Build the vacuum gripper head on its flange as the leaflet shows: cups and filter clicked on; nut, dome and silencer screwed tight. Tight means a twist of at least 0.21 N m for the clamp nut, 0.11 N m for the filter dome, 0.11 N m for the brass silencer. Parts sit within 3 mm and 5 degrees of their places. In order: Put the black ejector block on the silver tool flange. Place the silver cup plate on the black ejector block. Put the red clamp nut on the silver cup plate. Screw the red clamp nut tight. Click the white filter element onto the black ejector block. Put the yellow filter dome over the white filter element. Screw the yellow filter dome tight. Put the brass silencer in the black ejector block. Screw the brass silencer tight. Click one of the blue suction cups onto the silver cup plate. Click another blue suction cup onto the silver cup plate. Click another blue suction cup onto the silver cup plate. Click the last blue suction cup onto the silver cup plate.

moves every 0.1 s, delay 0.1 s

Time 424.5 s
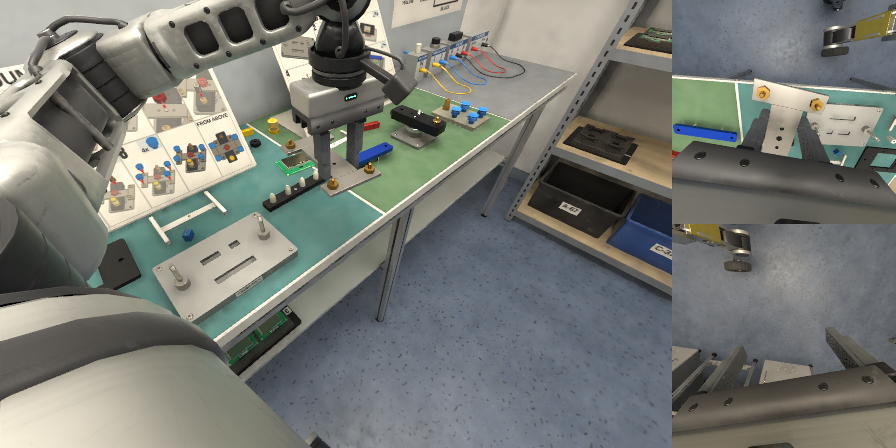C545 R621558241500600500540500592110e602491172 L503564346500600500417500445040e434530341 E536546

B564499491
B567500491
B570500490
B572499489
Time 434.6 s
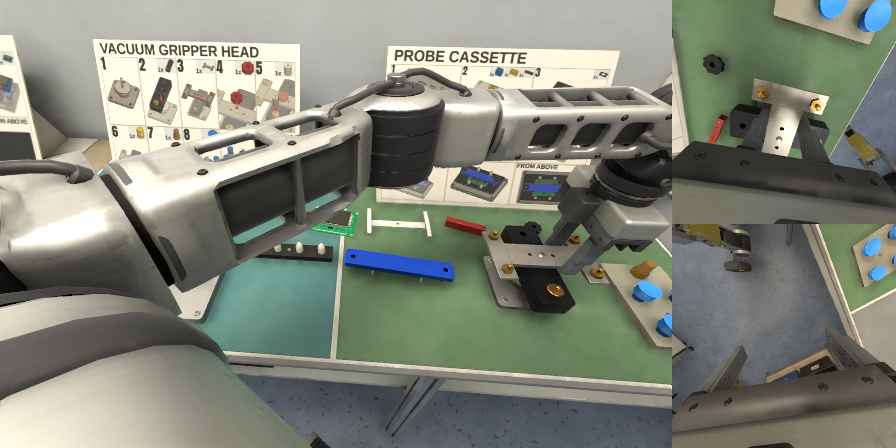C545 R621558241500600500540500592110e602490172 L587588322500600500493500400040e515534318 E536546

L500502500
L500502499
hold
hold
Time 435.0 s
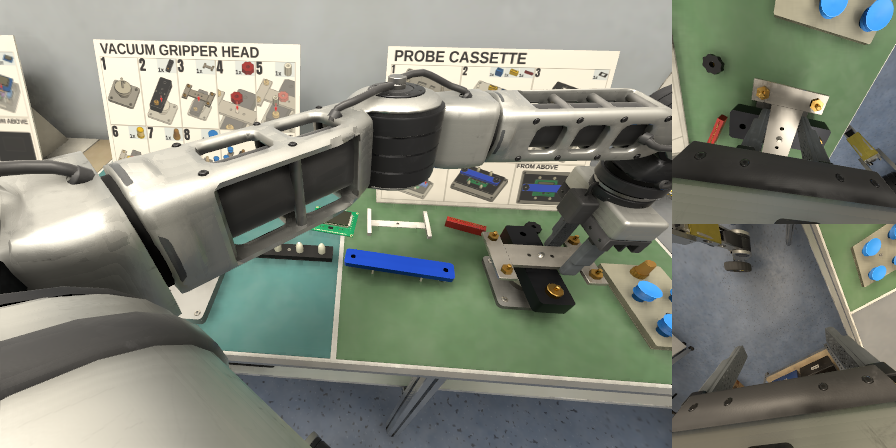C545 R621558241500600500540500592110e602490172 L587589322500600500493500400040e515534318 E536546

L500500501
hold
L500500500
hold
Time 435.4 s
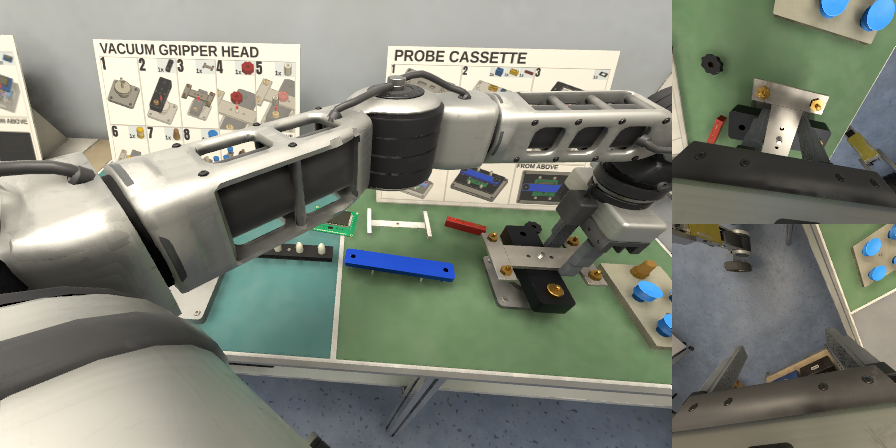C545 R621558241500600500540500592110e602490172 L587589322500600500493500400040e515535318 E536546

hold
L500499500
hold
L500500500
L500501500
L500502500
L500502500
hold
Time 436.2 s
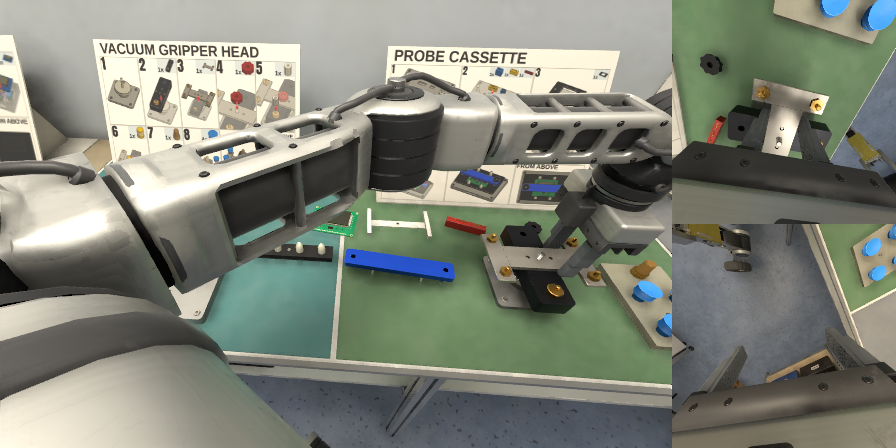C545 R621558241500600500540500592110e602490172 L587590322500600500493500400040e515535318 E536546

hold
L500501500500500500518
hold
hold
hold
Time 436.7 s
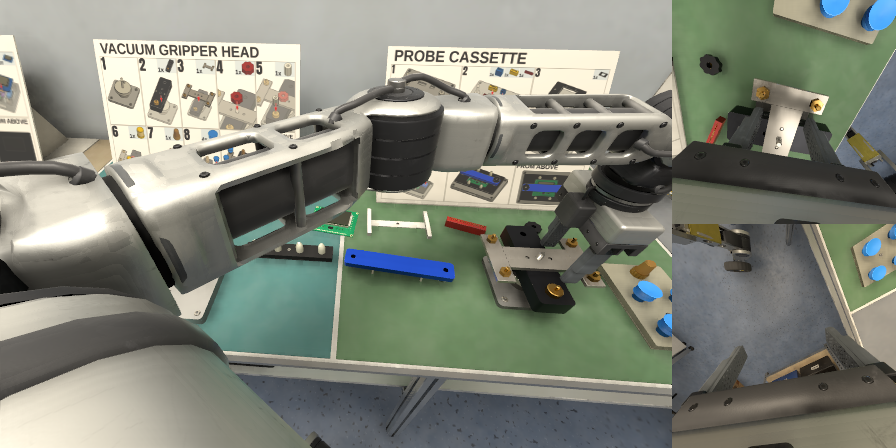C545 R621558241500600500540500592110e602490172 L587590322500600500493500400058e515535318 E536546

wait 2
L500496500
L499491500
L496482500
L489475501
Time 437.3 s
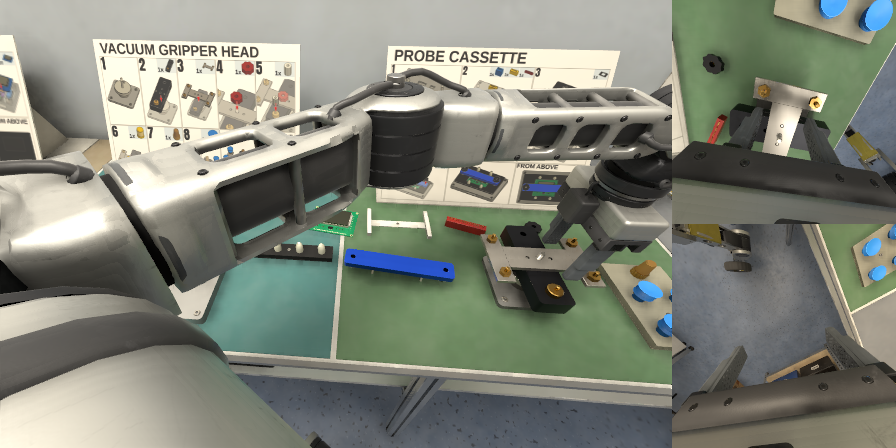C545 R621558241500600500540500592110e602490172 L587588322500600500493500400058e515534318 E536546

L474478505
L459487509
L446495512
L438500512
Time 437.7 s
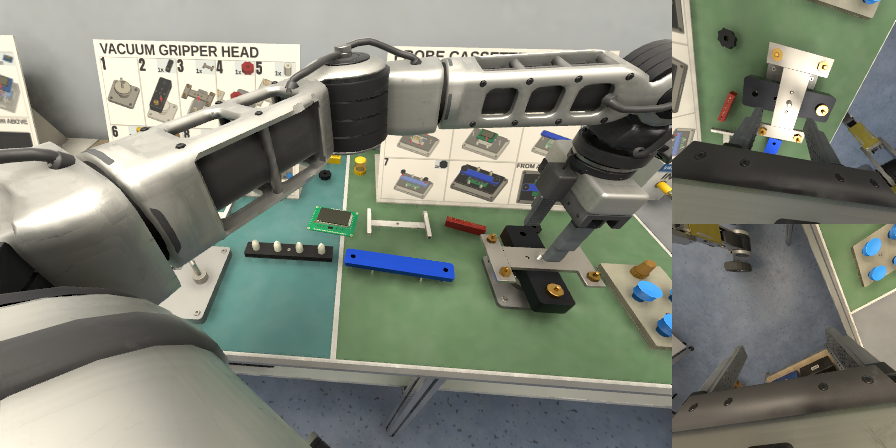C545 R621558241500600500540500592110e602490172 L574580325501600500493500400058e505531328 E536546

L435501512
L434500512
L434500512
L434501512
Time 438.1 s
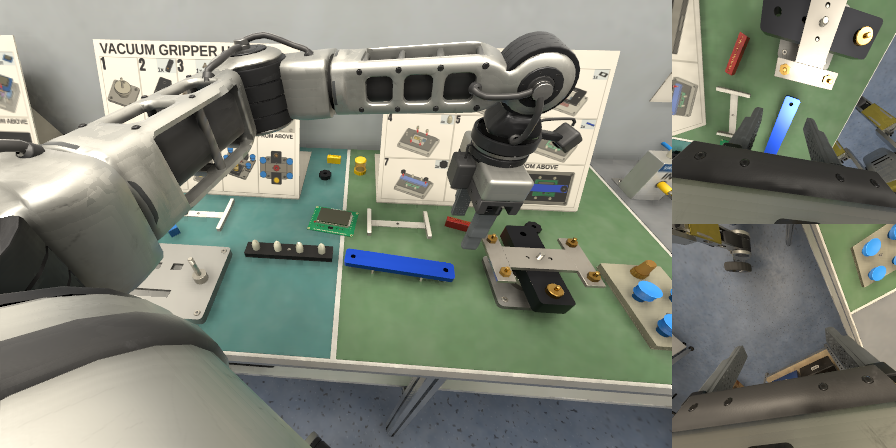C545 R621558241500600500540500592110e602491172 L546580330501600500493501400058e479533342 E536546

L434501512
L434502511499500501490
L434501510
L433500509
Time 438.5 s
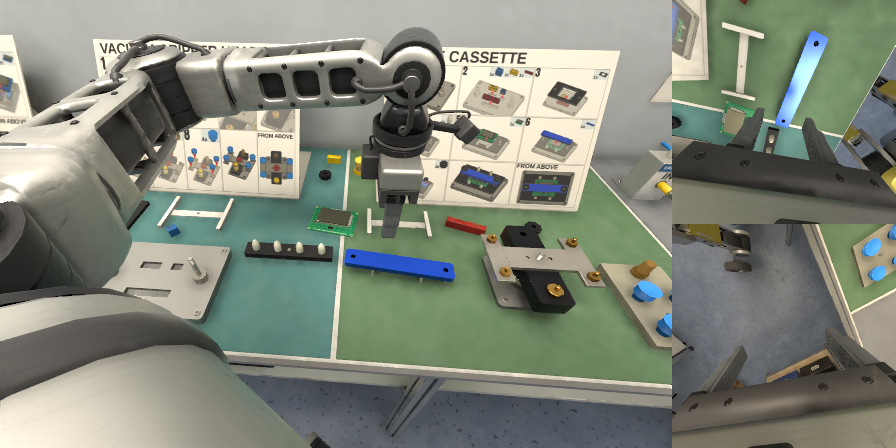C545 R621558241500600500540500592110e602490172 L518580335501600500493500400047e450534344 E536546

L433501507500501501500
L434502506
L436501507
L436500508
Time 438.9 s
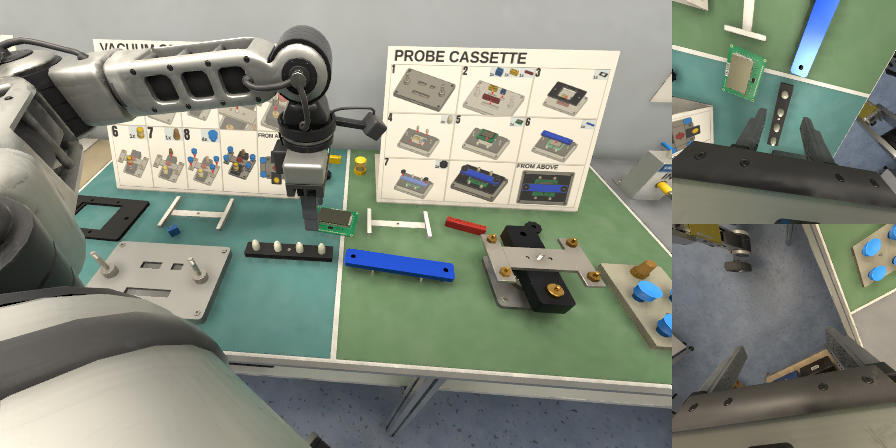C545 R621558241500600500540500592110e602490172 L490580339500600500492500400048e422533335 E536546

L434500507
L432500505
L432500504
L432500504e468490443
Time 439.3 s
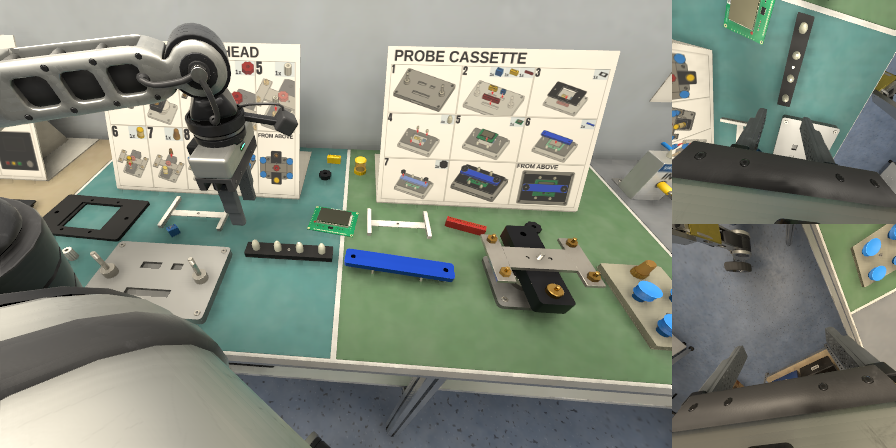C545 R621558241500600500540500592110e602490172 L462580342500600500492500400048e398528315 E536546

L433500503e476494446
L435499502e483495451
L435499501e488495455
L434500500e492496459
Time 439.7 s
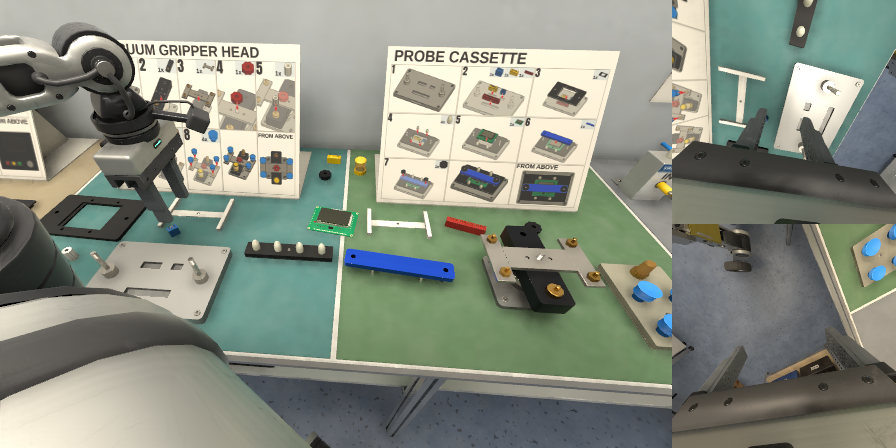C545 R621558241500600500540500592110e602490172 L433580344500600500492500400048e387524291 E536546

L433500498e495496463
L433499497e497499469
L435499498
L436501498
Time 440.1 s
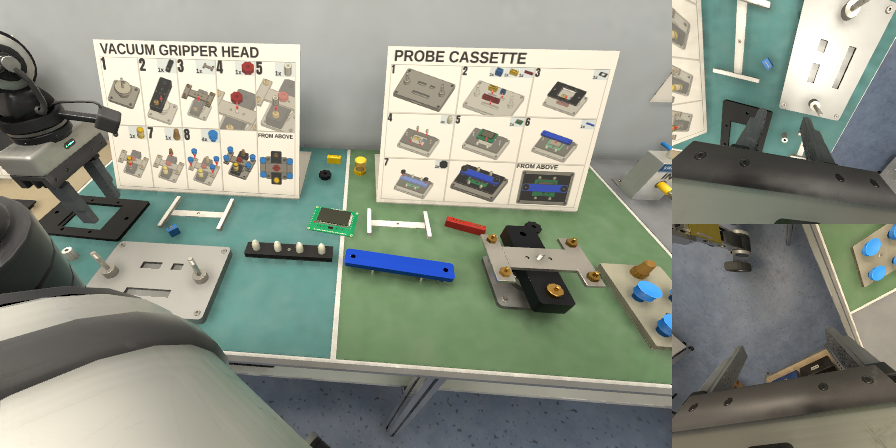C545 R621558241500600500540500592110e602491172 L404580343501600500492500400048e384523275 E536546

L436501497
L435500497e500501496
L434500497e500503502
L433501498e500503509
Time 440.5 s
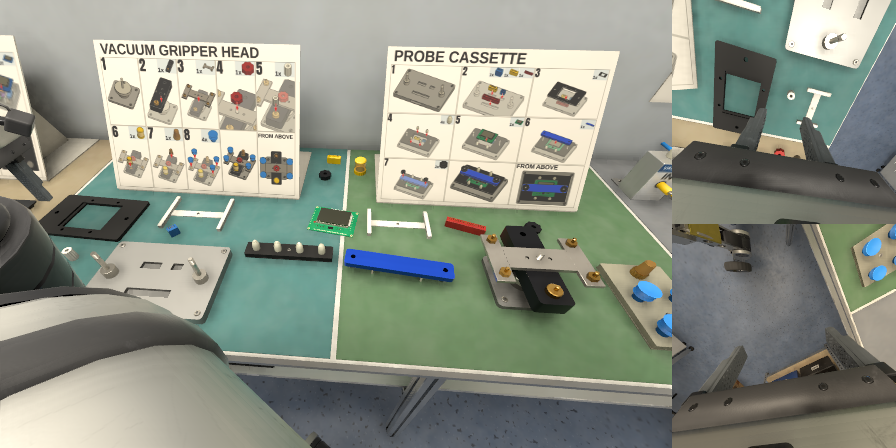C545 R621558241500600500540500592110e602490172 L376580342501600500492500400048e384523270 E536546

L433506498e500505517
L436513498e501507523
L446526497500501501500e501512527
L459535498e502517526
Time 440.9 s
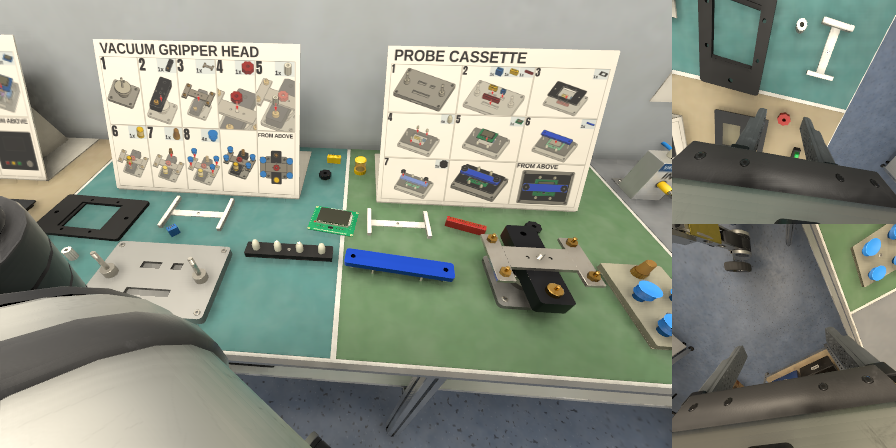C545 R621557241500600500540500592110e602490172 L348584341501600500492500400048e384525277 E536546

L476535499
L490528500
L499518500
L501509501
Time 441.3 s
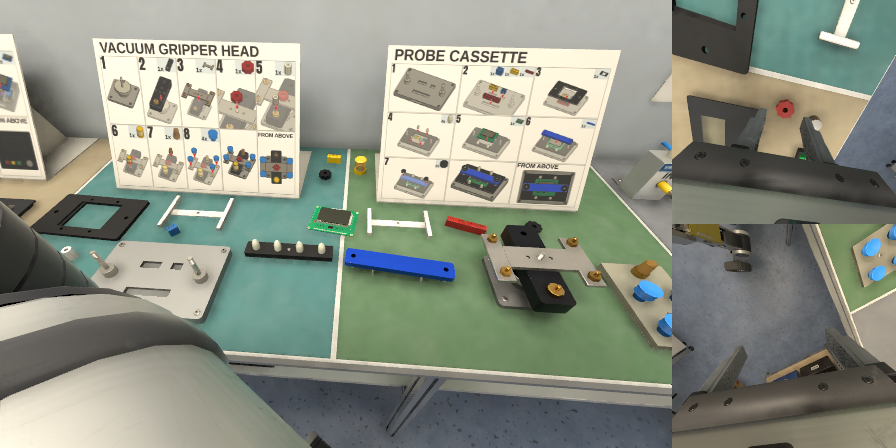C545 R621557241500600500540500592110e602490172 L339597340500600500491500400048e385531285 E536546

hold
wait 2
L500500500
hold
L501502499
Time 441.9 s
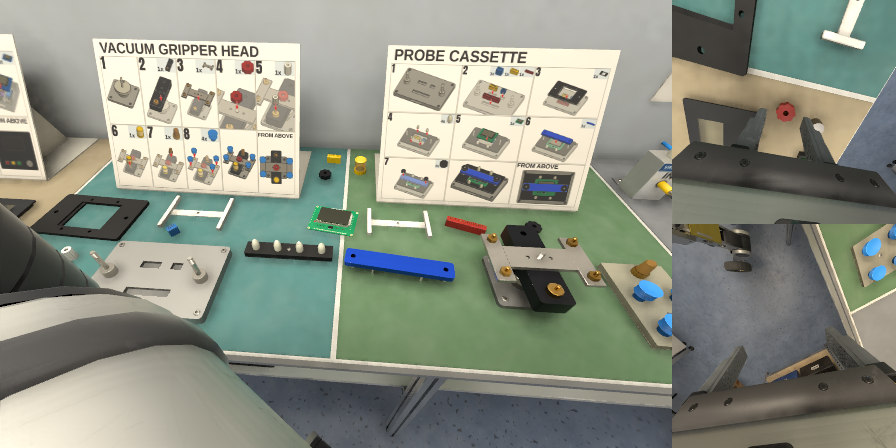C545 R621557241500600500540500592110e602490172 L340599340500600500491500400048e385532285 E536546

L503504498
L502505498
L501505500
L501505501
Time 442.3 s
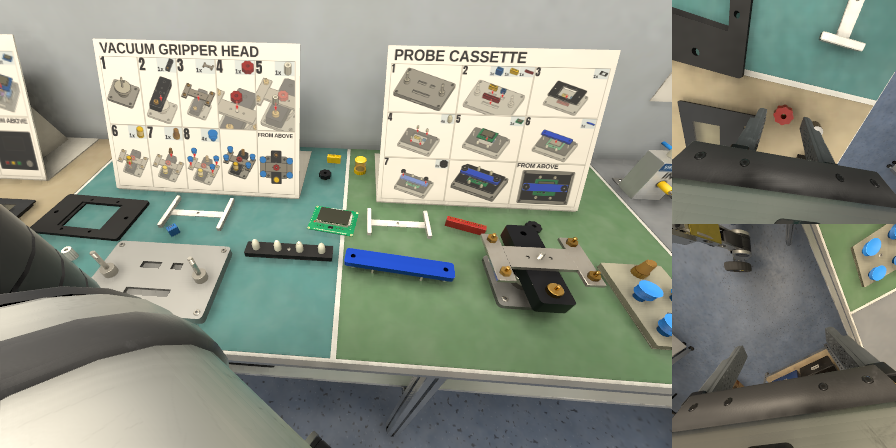C545 R621557241500600500540500592110e602490172 L340600339500600500491500400048e385532284 E536546

L501506500
L501506500
L500506500
L500506500
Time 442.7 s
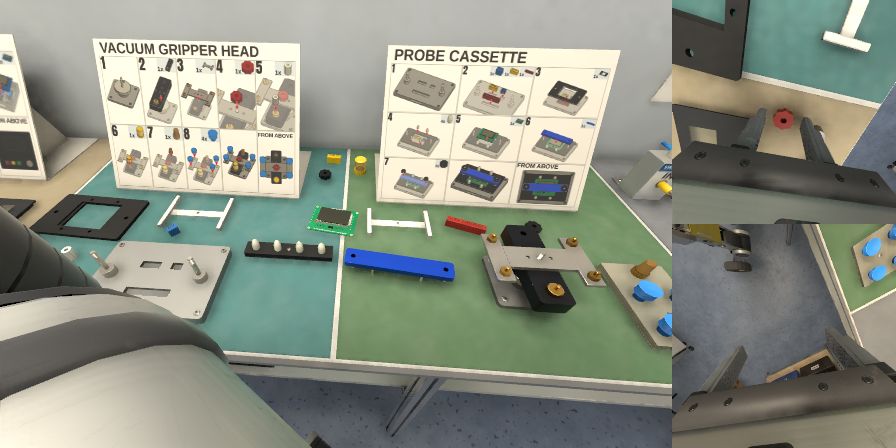C545 R621557241500600500540500592110e602490172 L341603339500600500491500400048e385533284 E536546

L500505500
L500503500
hold
hold
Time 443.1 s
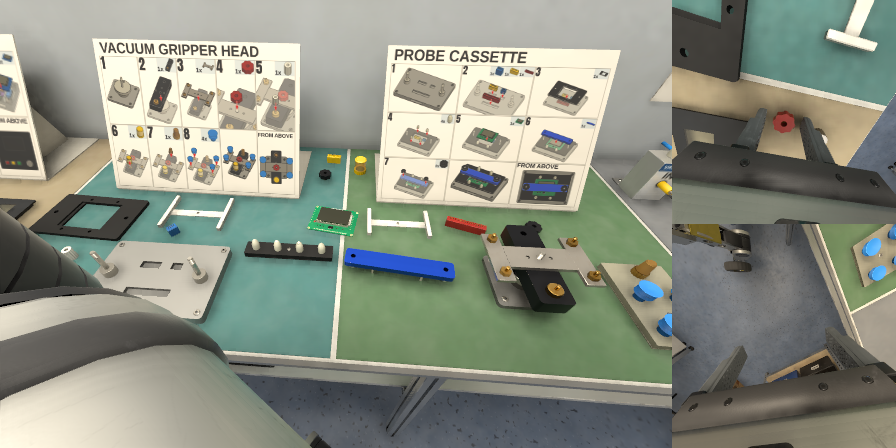C545 R621557241500600500540500592110e602490172 L341605339500600500491500400048e385534284 E536546

hold
L499500500
L499500500500500500460
L499500500500500500460
L500500500500500500466
hold
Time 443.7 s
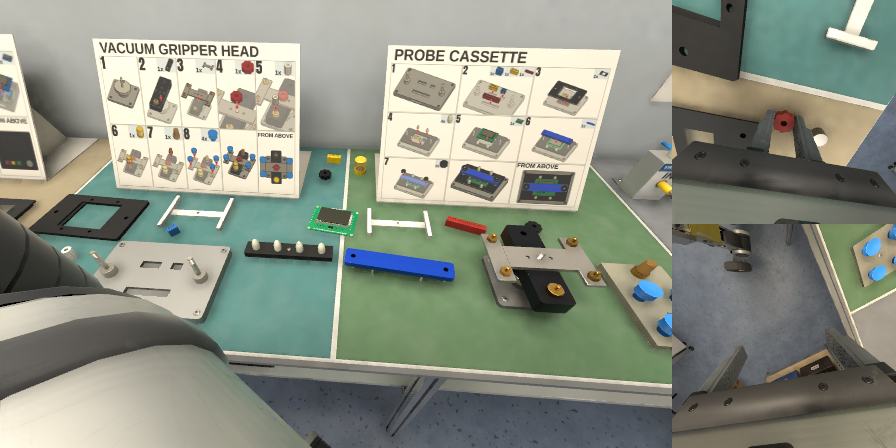C545 R621557241500600500540500592110e602490172 L340604339500600500491500400027e385534285 E536546

L500500500
hold
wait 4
L500496500
L501490500
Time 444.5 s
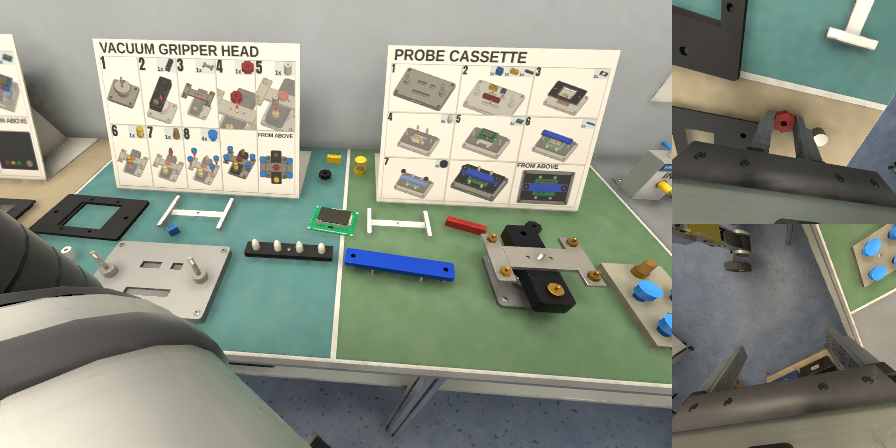C545 R621557241500600500540500592110e602490172 L340604339500600500491500400027e385534285 E536546

L505477500500499500500
L511466500500497500500e497486486
L526459502500492500500e498483480
L541458504500487499500e498481477
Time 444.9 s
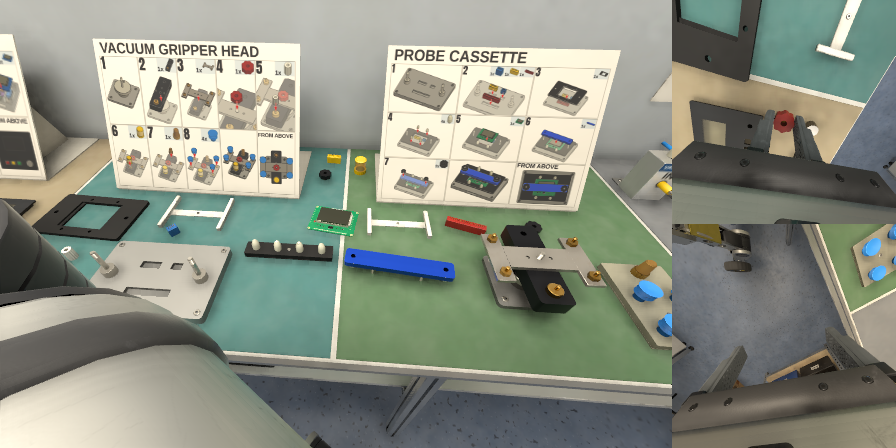C545 R621557241500600500540500592110e602490172 L344593339500600500495500400027e384530281 E536546

L555463506500483499500e499483479
L564472506500480499500e500487483
L568484506500479499500e501490488
L569493506500479499500e501493495
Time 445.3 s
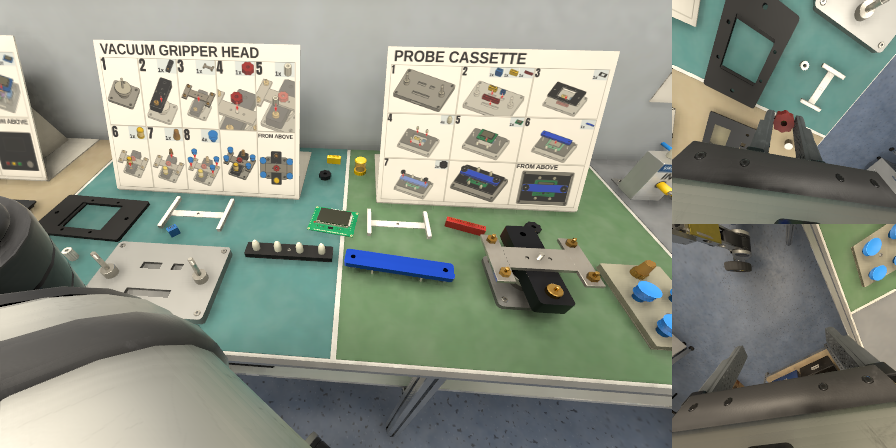C545 R621558241500600500540500592110e602490172 L368579342499600500521501402027e384523272 E536546

L568498506499479499500e500498503
L568499506500479499500e500499510
L568500505500479499500e500499513
L569502503500479499500e501500520
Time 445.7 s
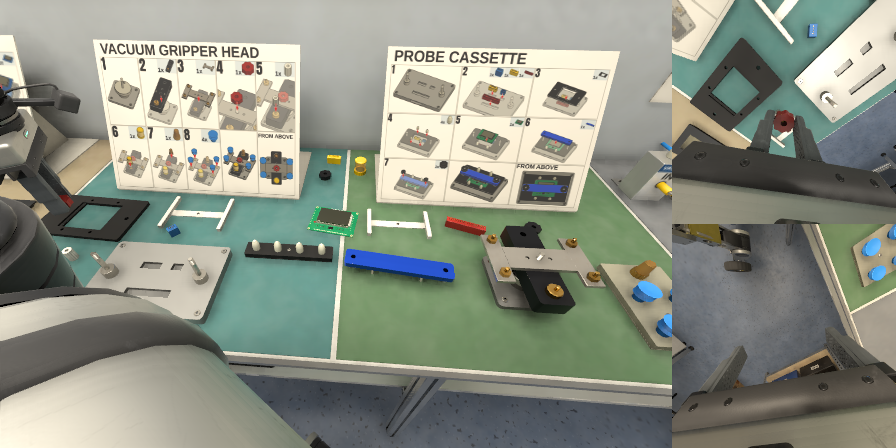C545 R621558241500600500540500592110e602490172 L397578343499600500549501413027e384521272 E536546

L569503502500479499500e502501526
L568503501500479499500e503501530
L568502500500479499500e506505538
L568502499500479499500
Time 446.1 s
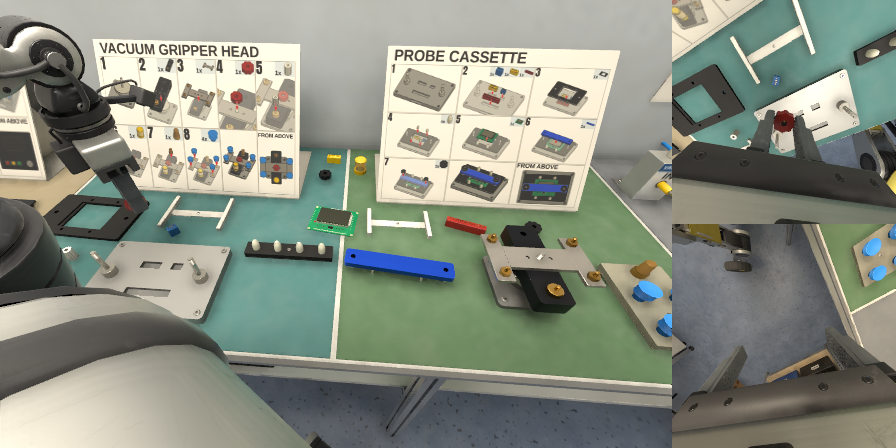C545 R621557241500600500540500592110e602490172 L426579344499600500574501432027e385521282 E536546

L568501499500479499500
L567501498500479499500
L567500498500478500500
L566499497500478500500
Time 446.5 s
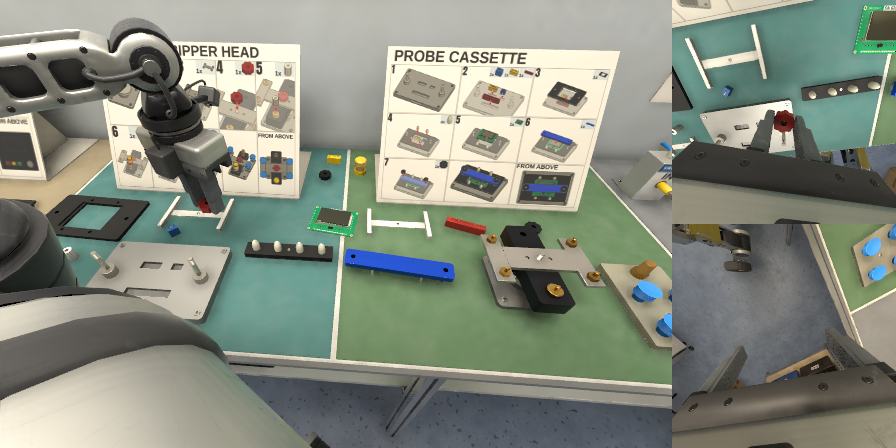C545 R621558241500600500540500592110e602490172 L455579343500600500591500458027e391524303 E536546

L566498495500479499500
L567499493500479499500
L568499492500479500500e557514549
L569499492500479500500
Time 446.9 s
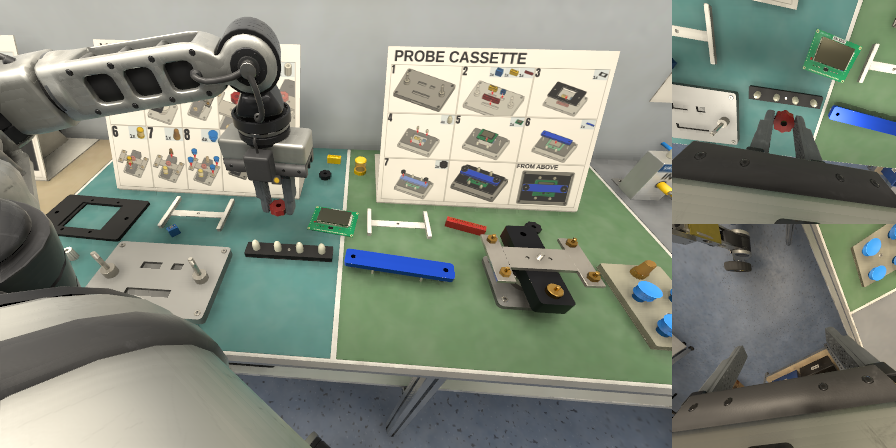C545 R621558241500600500540500592110e602490172 L483579340500600500599500488027e409532327 E536546

L568499492500479499500
L567501490500479499500
L566502489500479499500
L567502488500479500500
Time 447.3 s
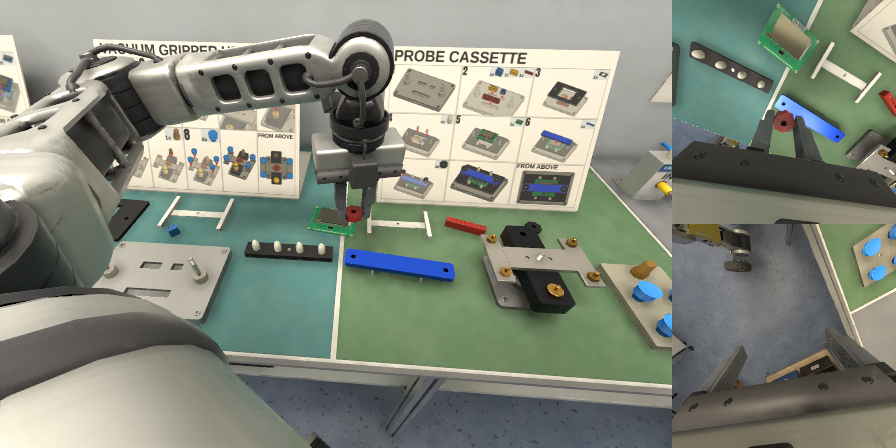C545 R621558241500600500540500592110e602490172 L512579336500600500598500519027e438536342 E536546

L567501488500479500500
L567501489501479499500
L567500488501479499500
L568499487500479499500
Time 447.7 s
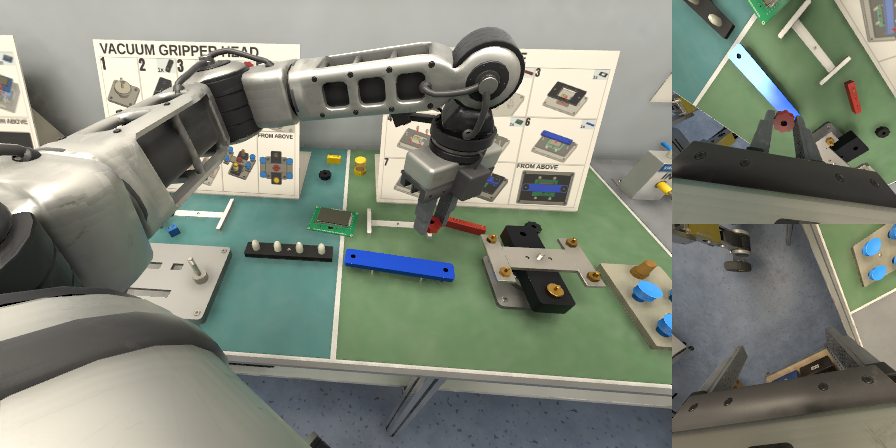C545 R621558241500600500540500592110e602490172 L541579330499600500588501548027e468538344 E536546

L568499486500479499500
L565500487501479499500
L557502489501482499500
L546504492500485499500
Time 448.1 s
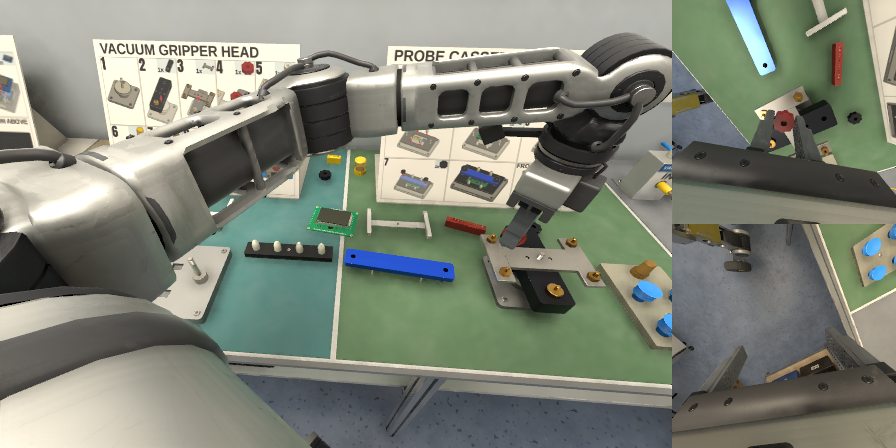C545 R621558241500600500540500592110e602490172 L569579324499600500569501572027e496536334 E536546

L529508496500491499500
L514510500501496499500
L504508503500498499500
L500505502
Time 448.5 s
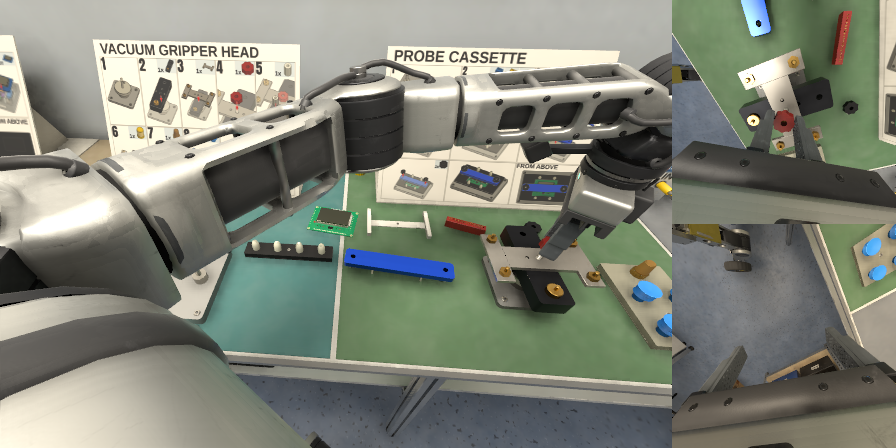C545 R621558241500600500540500592110e602490172 L580582322499600501560500580027e508535325 E536546

hold
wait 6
L500501501
L500504501
L500506501
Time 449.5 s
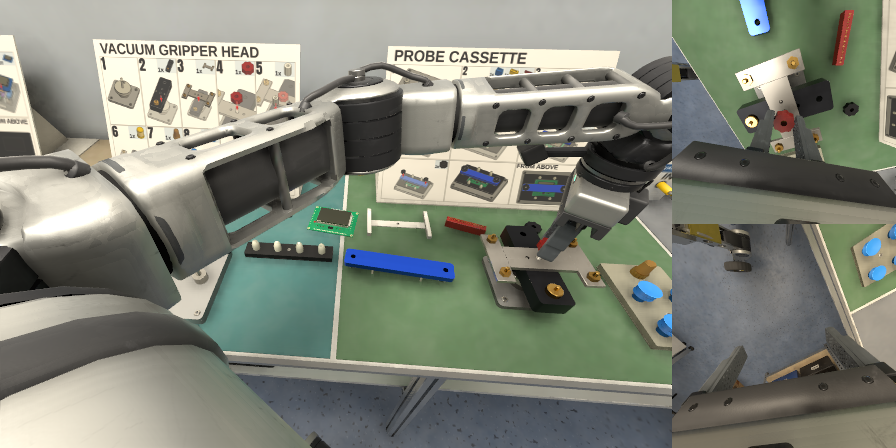C545 R621558241500600500540500592110e602490172 L580583322500600500560500580027e508536325 E536546

L500506501
L500506501
L500506500
L500505500
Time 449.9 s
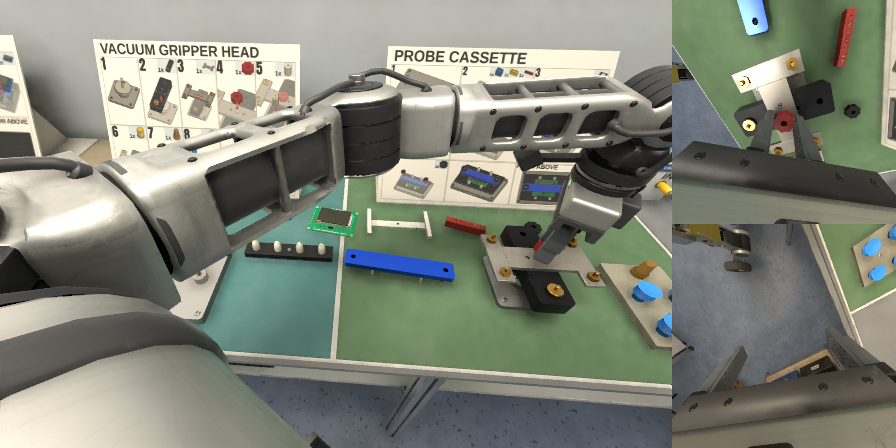C545 R621558241500600500540500592110e602490172 L580585323500600500560500580027e508537325 E536546

L500504500
L500503500
L500504500
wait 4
L500504500500508500500
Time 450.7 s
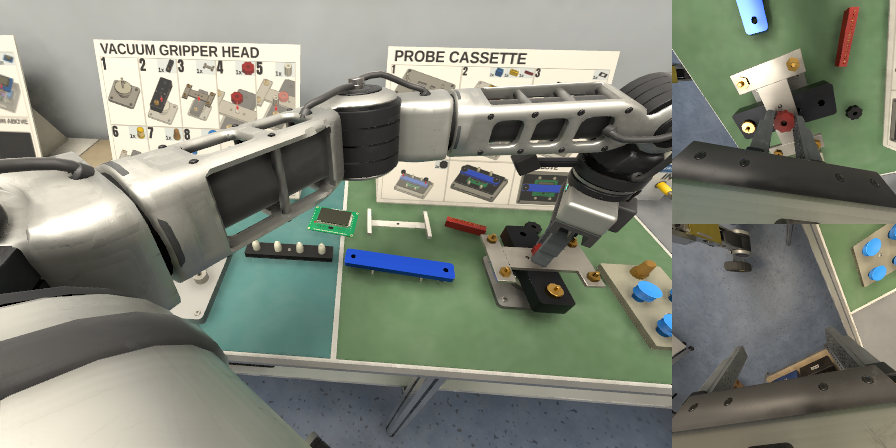C545 R621558241500600500540500592110e602490172 L579587323500600500560500580027e508537325 E536546

L500504500500519500500
L500504500500535500500
L500504500500548500500
L500504500500555500500
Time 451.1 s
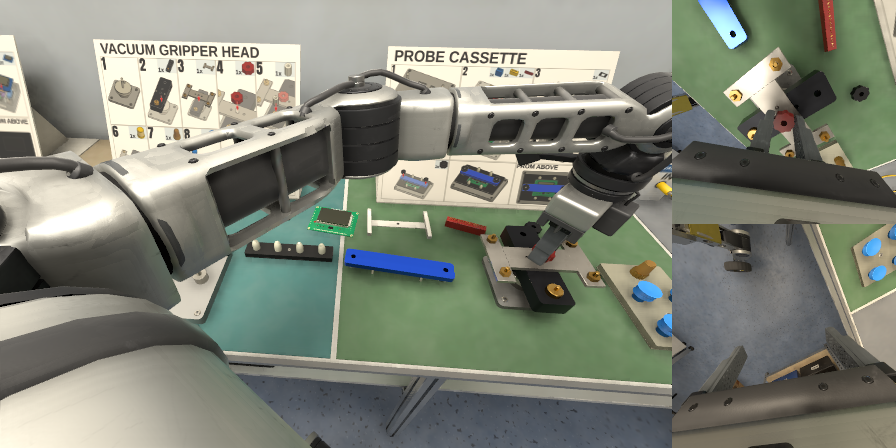C545 R621558241500600500540500592110e602490172 L580587323500600500585500553027e508537325 E536546

L500504500500557500500
L500504500500557500500
L500504500500557500500
L499504500500557500500
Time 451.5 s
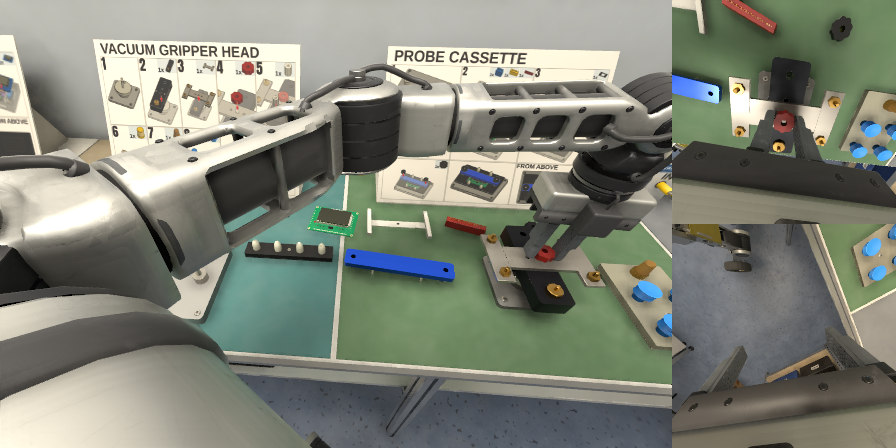C545 R621558241500600500540500592110e602490172 L580587323500600500596500473027e508536326 E536546

L499504500500557500500
L499504500500557500500
L499504500500557501500
L499504500500557501500
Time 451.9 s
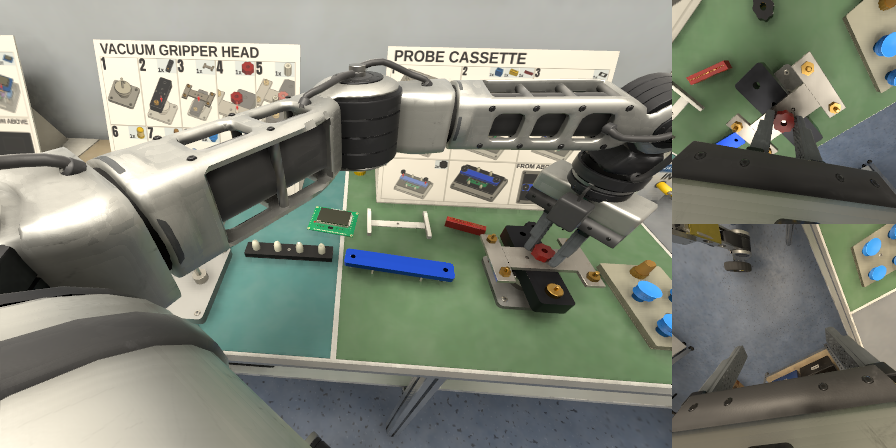C545 R621558241500600500540500592110e602490172 L580587323501600500545500411027e507535326 E536546

L499504500500557501500
L499504500500557500500
L499504501500557500500
L499504501500557501500
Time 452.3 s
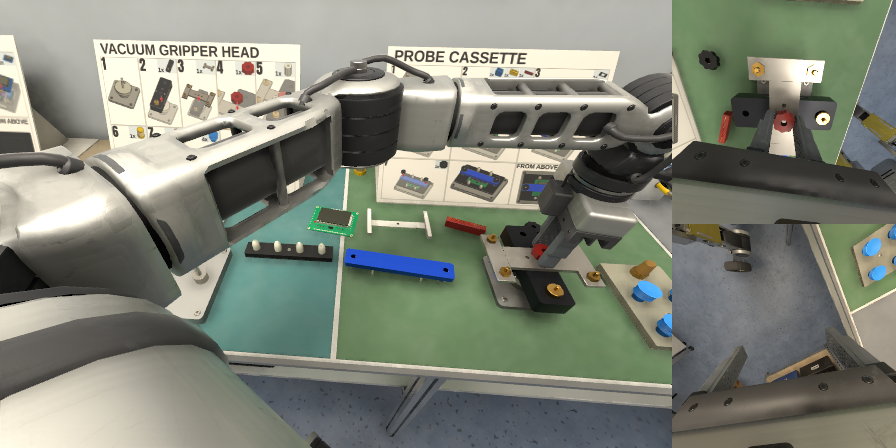C545 R621558241500600500540500592110e602490172 L580587322501600500464500407027e507534326 E536546

L499504501500557501500
L499503501500557501500
L499503501500557500500
L499503502500556500500
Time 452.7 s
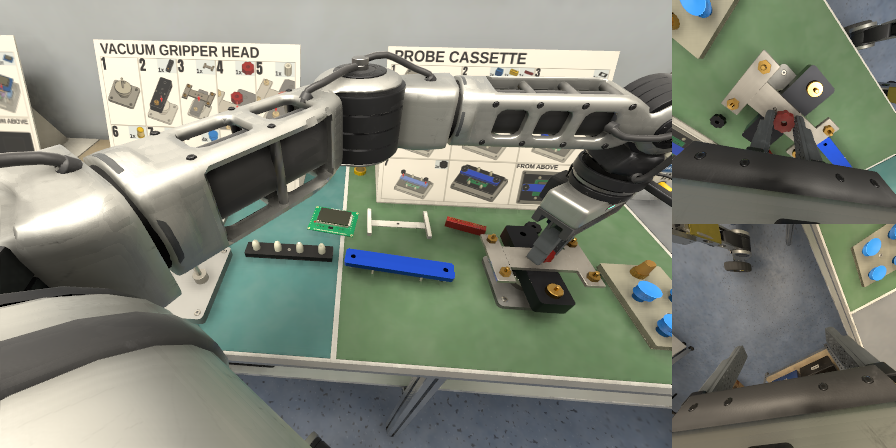C545 R621558241500600500540500592110e602490172 L580587322500600500407500464027e508533326 E536546

L499503502500556500500
L500503502500557500500
L500503501501557500500
L500503501501557500500
